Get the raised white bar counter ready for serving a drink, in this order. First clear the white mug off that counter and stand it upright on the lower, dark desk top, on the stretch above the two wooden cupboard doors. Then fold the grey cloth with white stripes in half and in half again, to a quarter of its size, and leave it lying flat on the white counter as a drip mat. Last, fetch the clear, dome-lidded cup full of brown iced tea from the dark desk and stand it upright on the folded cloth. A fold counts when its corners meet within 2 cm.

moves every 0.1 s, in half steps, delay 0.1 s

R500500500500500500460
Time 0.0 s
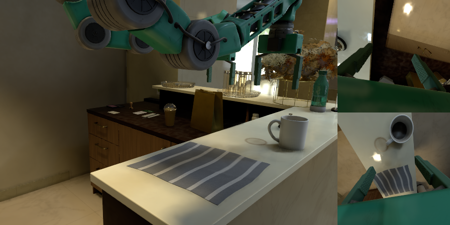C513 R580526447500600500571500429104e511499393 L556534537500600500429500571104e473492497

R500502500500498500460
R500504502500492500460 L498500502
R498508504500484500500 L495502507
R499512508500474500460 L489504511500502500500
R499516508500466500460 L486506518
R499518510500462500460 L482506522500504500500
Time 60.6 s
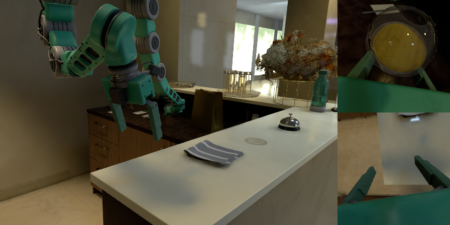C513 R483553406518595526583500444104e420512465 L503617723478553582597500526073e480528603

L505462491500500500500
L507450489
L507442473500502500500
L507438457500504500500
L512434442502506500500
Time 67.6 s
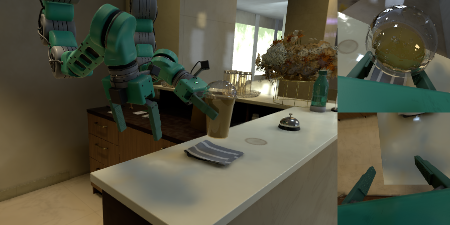C513 R483553406518595526583500444104e420512465 L539547431569553451442500418073e474521554

L495532494
L498524498
L500512500
hold
hold
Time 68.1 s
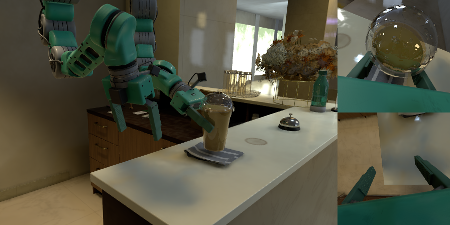C513 R483553406518595526583500444104e420512465 L537555430568553450441500419073e474522554

L500498500
L500498500498500498500
hold
hold
hold
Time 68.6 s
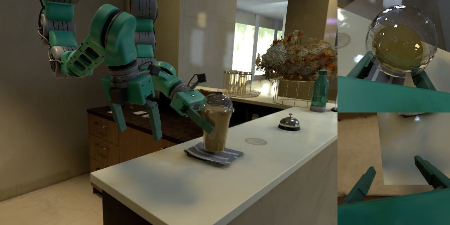C513 R483553406518595527583500444104e420512465 L537556430569553450441500419073e474522554

hold
hold
hold
hold
hold
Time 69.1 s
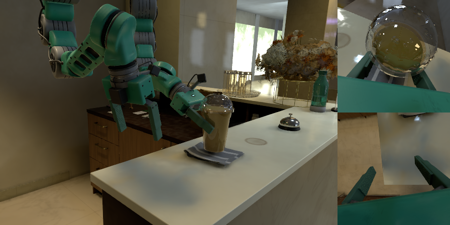C513 R483553406518595526583500444104e420512465 L537555430568553450441500419073e474522554

hold
hold
hold
L500500498
L500502498
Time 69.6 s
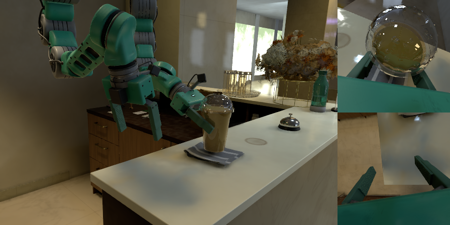C513 R483553406518595526583500444104e420512465 L537555430568553450441500419073e474522554

L500506500
L500506500
L500506500
L500504500
L500504500
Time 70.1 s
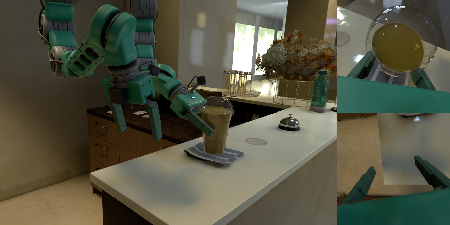C513 R483553406518595526583500444104e420512465 L537557430569553450441500419073e474522554

L500506500
L500506500
L500506500
L500510500
L500512500
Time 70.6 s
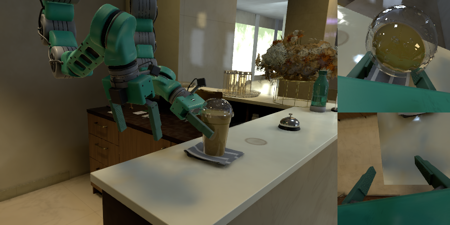C513 R483553406518595526583500444104e420512465 L537559430569552450441500419073e474522554

L500498500
hold
hold
hold
hold
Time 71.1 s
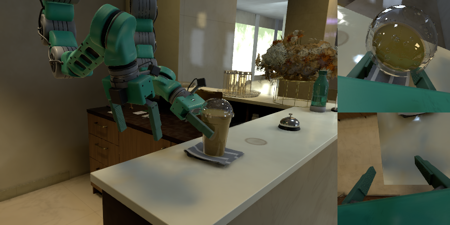C513 R483553406518595526583500444104e420512465 L537559430569552449441500419073e474522554

hold
L500500500500500500531
hold
hold
hold
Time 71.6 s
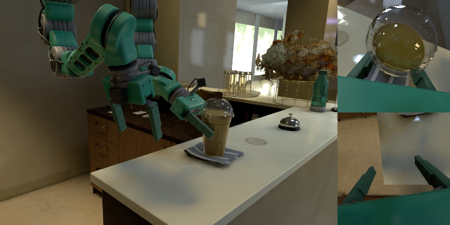C513 R483553406518595526583500444104e420512465 L538559430569552449441500419073e474522554

hold
hold
L500502500
hold
L494500505
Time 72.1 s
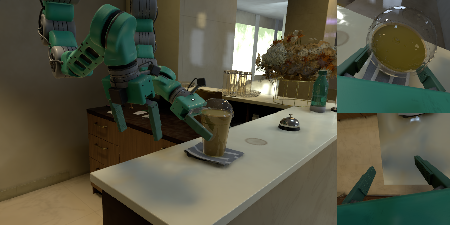C513 R483553406518595526583500444104e420512465 L538559430569552449441500419103e474522554

L485498512
L468494524
L450490536
L435482547
L427474552
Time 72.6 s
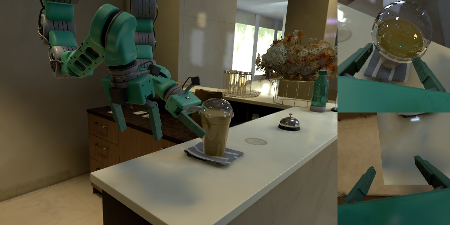C513 R483553406518595527583500444104e420512465 L532557434569552449441500419104e472523559

L425460552
L425446552
L429438550
L435438547
L448448538
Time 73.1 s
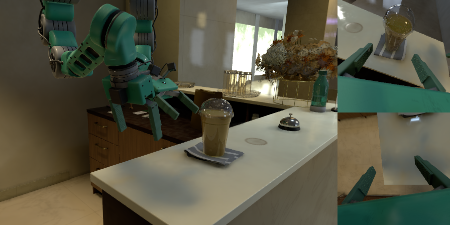C513 R483553406518595527583500444104e420512465 L513547447568552449441499420104e468524573

L465464526
L481480514
L492492505
hold
hold
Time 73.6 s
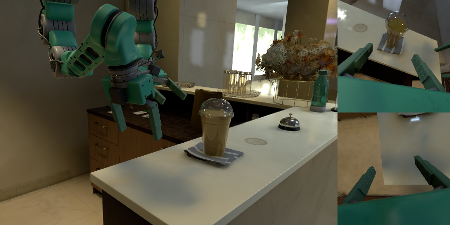C513 R483553406518595527583500444104e420512465 L505539453569552449441500419104e468524578

hold
L500500500
hold
hold
hold
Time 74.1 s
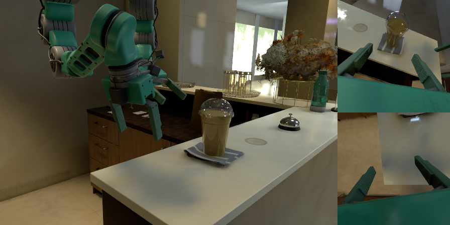C513 R483553406518595526583500444104e420512465 L505539453569552450441500419104e468524578

hold
hold
hold
hold
hold
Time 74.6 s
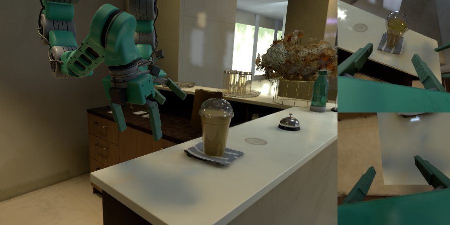C513 R483553406518595526583500444104e420512465 L505539453569552450441500419104e468524578

hold
hold
hold
hold
hold
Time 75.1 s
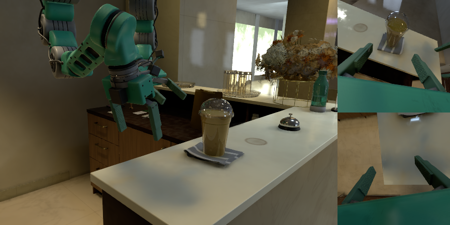C513 R483553406518595526583500444104e420512465 L505539453569552450441500419104e468524578

done
